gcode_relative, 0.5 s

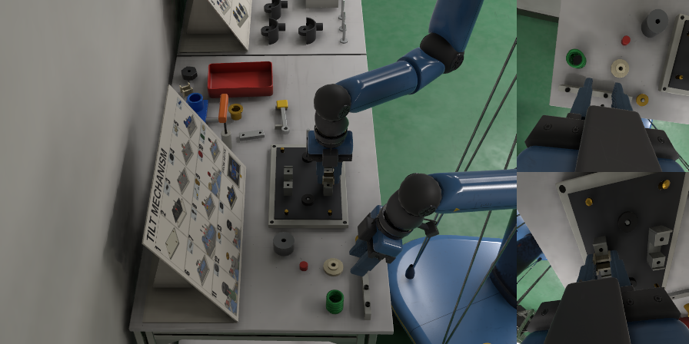R 463 -126 49, 0 -1 -100, 90 -43 1, 26. L 524 128 81, 39 -18 -90, -42 -91 0, 35. Base. Camera 999 860 1286, -24 -63 -74, -92 39 -4

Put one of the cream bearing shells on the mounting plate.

T1 G91 G1 X-0.1 Y-0.2 Z-9.1 A0.0 B0.0 C0.0 S15.9
